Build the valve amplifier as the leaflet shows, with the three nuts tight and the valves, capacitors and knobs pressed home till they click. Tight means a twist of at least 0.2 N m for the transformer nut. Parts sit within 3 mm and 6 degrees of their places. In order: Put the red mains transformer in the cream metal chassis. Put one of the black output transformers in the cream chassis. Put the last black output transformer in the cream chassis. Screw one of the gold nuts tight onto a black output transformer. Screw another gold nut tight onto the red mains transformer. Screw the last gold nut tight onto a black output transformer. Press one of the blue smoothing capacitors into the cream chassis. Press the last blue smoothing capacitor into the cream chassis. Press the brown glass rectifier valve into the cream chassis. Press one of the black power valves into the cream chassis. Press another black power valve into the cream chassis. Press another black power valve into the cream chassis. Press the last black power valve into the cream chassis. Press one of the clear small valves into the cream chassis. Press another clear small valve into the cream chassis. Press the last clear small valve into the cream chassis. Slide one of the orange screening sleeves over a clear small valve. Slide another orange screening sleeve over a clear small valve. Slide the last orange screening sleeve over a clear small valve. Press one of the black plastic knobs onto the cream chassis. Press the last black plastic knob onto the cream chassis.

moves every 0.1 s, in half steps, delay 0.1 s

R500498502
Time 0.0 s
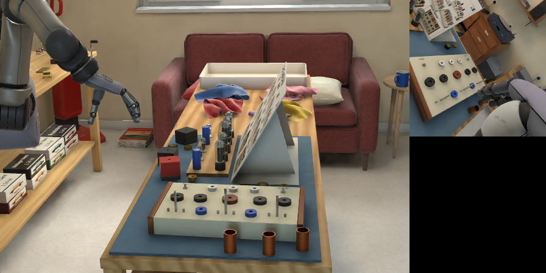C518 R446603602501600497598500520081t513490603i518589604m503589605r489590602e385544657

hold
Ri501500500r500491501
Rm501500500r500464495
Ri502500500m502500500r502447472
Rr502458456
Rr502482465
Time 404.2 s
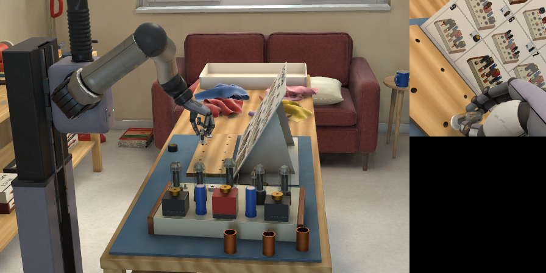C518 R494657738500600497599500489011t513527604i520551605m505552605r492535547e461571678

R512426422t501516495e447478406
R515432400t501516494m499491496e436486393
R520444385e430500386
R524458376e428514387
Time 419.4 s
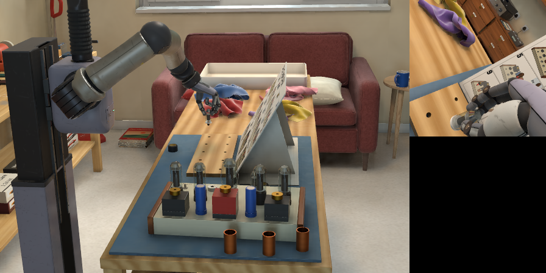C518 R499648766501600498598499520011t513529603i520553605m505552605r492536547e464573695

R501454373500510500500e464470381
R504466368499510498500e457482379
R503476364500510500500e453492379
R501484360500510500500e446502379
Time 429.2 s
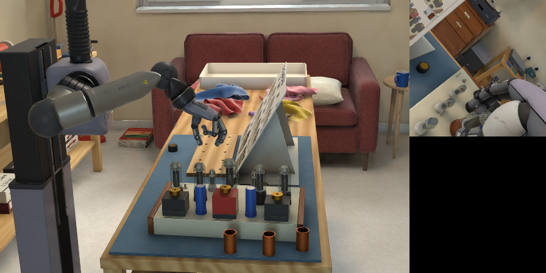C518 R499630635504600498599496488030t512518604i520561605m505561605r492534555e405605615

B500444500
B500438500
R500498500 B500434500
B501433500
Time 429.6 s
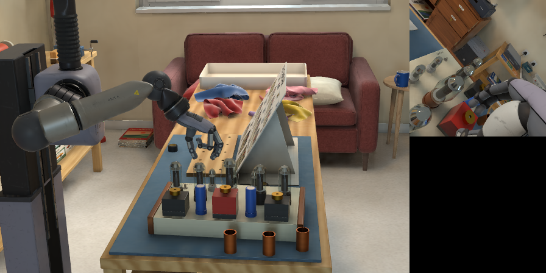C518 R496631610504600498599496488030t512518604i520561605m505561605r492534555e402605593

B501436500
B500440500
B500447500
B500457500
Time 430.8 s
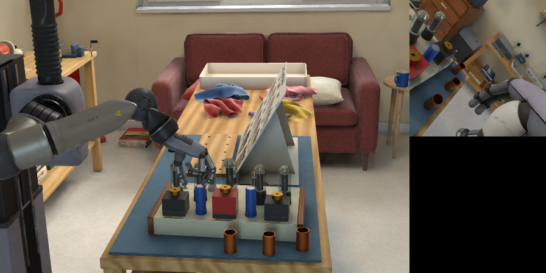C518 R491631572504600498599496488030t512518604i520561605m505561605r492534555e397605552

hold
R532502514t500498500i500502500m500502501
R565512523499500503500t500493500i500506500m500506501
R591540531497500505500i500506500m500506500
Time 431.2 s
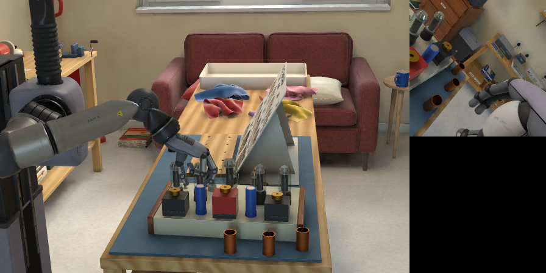C518 R493631573504600498599496488032t512517604i520562606m505562605r492534555e397604552

R592570534
R568598528499500504500
R542612518499500503500
R518604509
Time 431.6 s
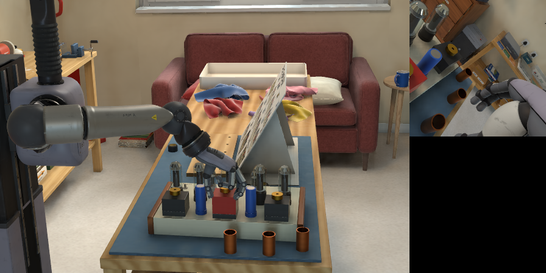C518 R508643578500600497599500488043t512511604i520567605m505567605r492534555e411591556

R506584504
R499550504500498500500
R499522503
Re501510497
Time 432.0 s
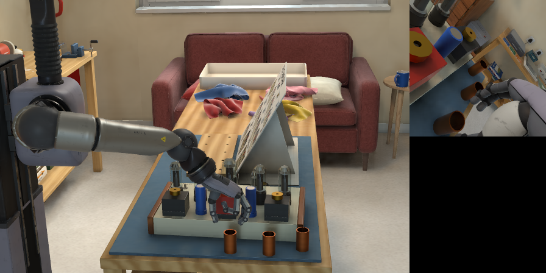C518 R509656578500600497599500489043t512511604i520567605m505567605r492534555e416592557

hold
hold
hold
R503520501500502500500
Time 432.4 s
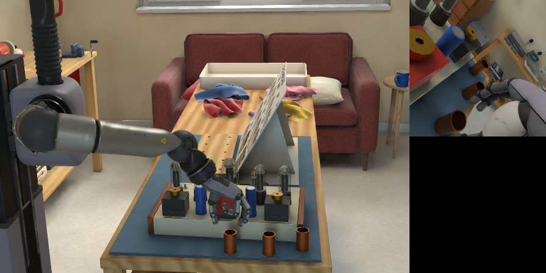C518 R509657578499600497599500489043t512511604i520567605m505567605r492534555e417593557

R505542503
R504554501
R503548501
R500534500
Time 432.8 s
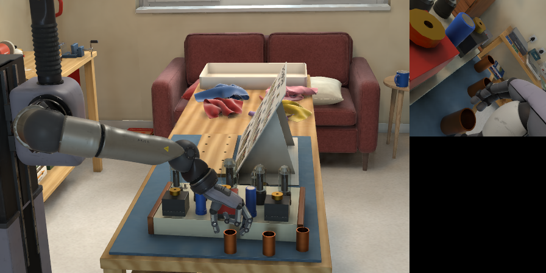C518 R510664578499600497599500488043t512511604i520567605m505567605r492534555e419594557

R498520501
R498510501
hold
hold
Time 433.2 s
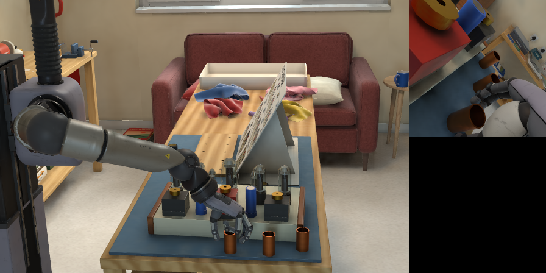C518 R510667578499600497599500488043t512511604i520567605m505567605r492534555e420595557

hold
Rt500506500i500496500m500496500
Rt500512500i500488500m500488500
Rt500504500i500499500m500499500
Rt501509498i500496499m500497499r500500499
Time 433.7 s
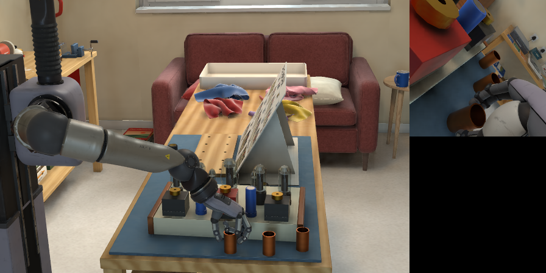C518 R510667578499600497599500488029t512519605i520560606m505560605r492534555e420595557

Rt500504500i500495500m500495500r500500501
Rt500503500i500495500m500496500r500500501
Rt500497501i500501500m500496501
Rt501506498i499498499m500499499r500500499
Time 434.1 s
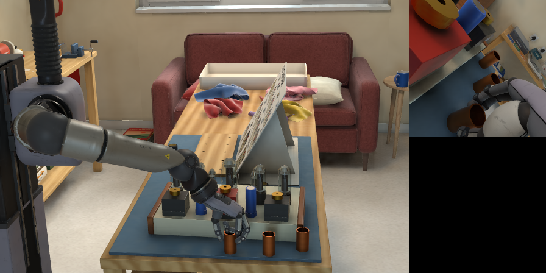C518 R510667578499600497599500488025t512521605i520558606m505558605r492534556e420595557

Rt502513496i499494498m500496498r500500498
Rr500500497
R499496503i499493499
R501488502t501510498m500495499r500500498
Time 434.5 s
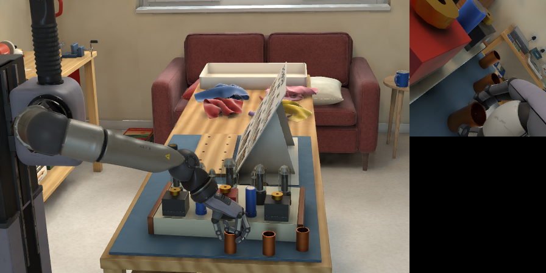C518 R510667578499600497599500488022t513523604i520558605m505558605r492534553e420595557

R501478502r500500498
R500460500r500500498
R498450501
R499458503t501511497r500500498
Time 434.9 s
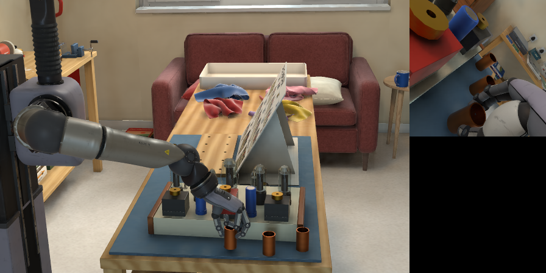C518 R510663578499600497599500488023t513522604i520558606m505557605r492534551e419594557

R497476503
R499492503
Rr500501498
hold
R501492502
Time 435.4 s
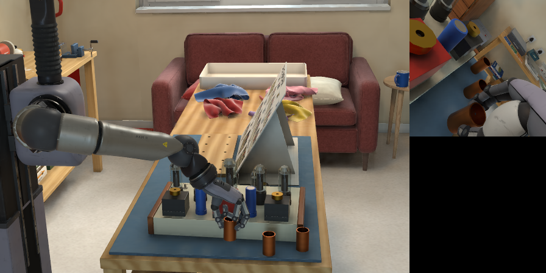C518 R510659578499600497599500488022t513523604i520558606m505557605r492534548e418593557

R500464500499494498500
R500428500499490498500t500511497r500501499
R497396505501484497500e475490496
R496378514502482499500e481484500
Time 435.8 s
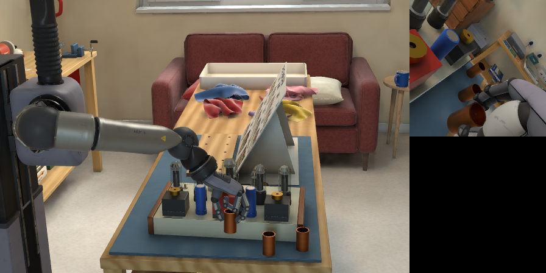C518 R510652577500600497600499492022t512523604i520558606m505557605r492535547e416592557

R497374528502480499500
R500378544500480500500
R504394568500478500500
R507412590500478500500
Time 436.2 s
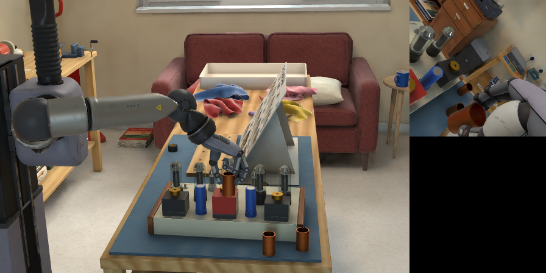C518 R510631582501600498600499503022t512523604i520558606m505557605r492536547e414588558

R507436609502480499500
R507454622502480499500e537460534
R507474628502480499500e544466536
R510490630502480499500e547470539
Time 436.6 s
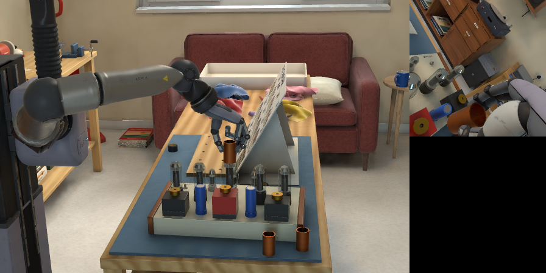C518 R511620601502600498599499516022t512523604i520558606m505557605r492536547e419580563

R510500630502480499500e551470544
R510504630502480499500e552472548
R507512626502480499500e551476550
R505524616502480499500e550486549
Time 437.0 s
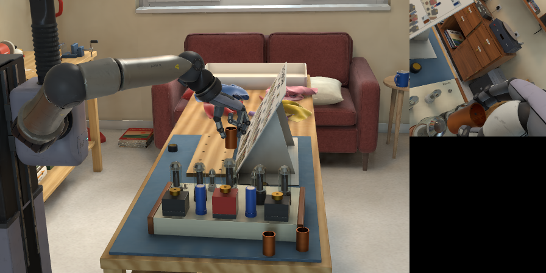C518 R513620623502600499596498528022t512523604i520558606m505557605r492536547e428574571

R505554585502480499500e542502532
R507578551501482497500t502512497i499493498m500495498r500501500e537518515
R505584521t503513497e526524502
R503572508502494499500i499492498m499494498
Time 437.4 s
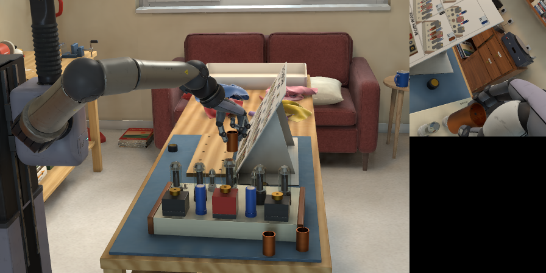C518 R514630637502600500592498538022t512523604i520558605m505557605r492536547e436574577

R499544504t502514496
hold
hold
hold
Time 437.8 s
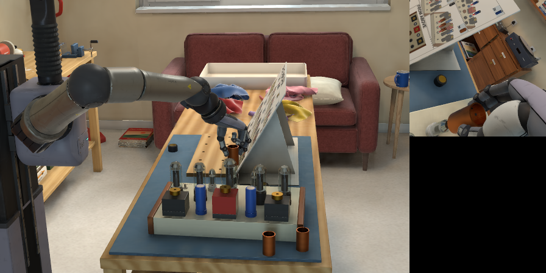C518 R515638638502600501592497540022t513523604i520558605m504557605r492536547e438577577

hold
R499504503
R499512504t501515495i499491497m501494497
R497532505
R497552505t501517495i499489497m500492497
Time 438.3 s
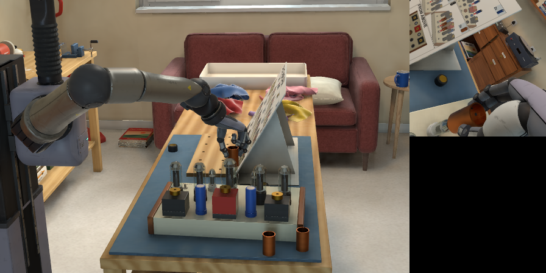C518 R515639638502600501592497540022t513523604i520558605m505557605r492536547e438577577

R499568503i499490498
R501572502
R500556500
R501532502
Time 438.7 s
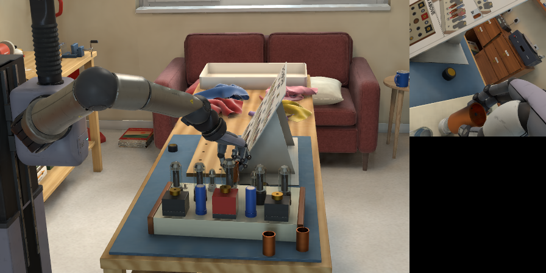C518 R515650638502600501592498540021t512523604i520557605m505557604r492536547e441579578

R499512503
hold
hold
hold
R499500503
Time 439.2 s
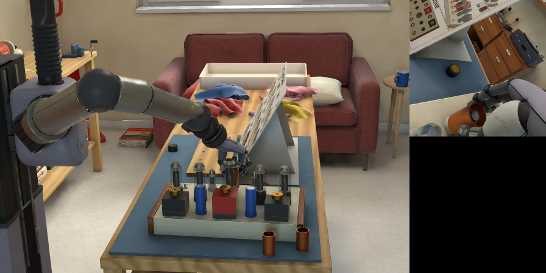C518 R515653638502600501592497540021t512523604i520557605m505557604r492536547e442580579

R497500503e501506496
R497504503
R497506503
R499508503
R499508503
